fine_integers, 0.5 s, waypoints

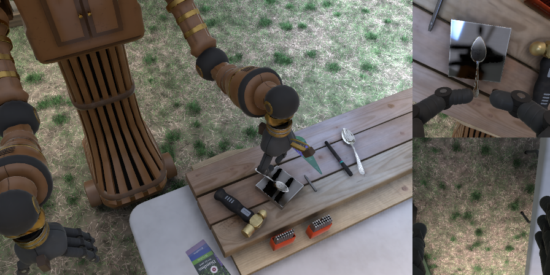R 700 -237 928, 0 0 -100, 0 100 0, 126, tips 0 -75 145, 23 74 147, 0 74 147, -23 74 147. L 657 331 889, 8 3 -100, 40 -92 0, 16, tips 0 18 129, 23 -102 129, 0 -16 131, -23 -102 129. Camera 1084 -63 1713, -56 26 -79, 41 91 0
70008,-23653,92804,-19,31413,-13,12610,0,-7529,14510,2303,7361,14675,0,7361,14675,-2303,7361,14675,65746,33120,88918,-30555,-6372,-1380,1627,0,1808,12869,2303,-10222,12928,0,-1589,13051,-2303,-10221,12928

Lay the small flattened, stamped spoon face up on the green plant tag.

69964,-23644,91351,-13,31417,-19,12610,0,-7528,14510,2303,7361,14675,0,7361,14675,-2303,7360,14675,65739,33129,87394,-30556,-6374,-1385,1620,0,1776,12858,2303,-10304,12862,0,-1618,13066,-2303,-10303,12862
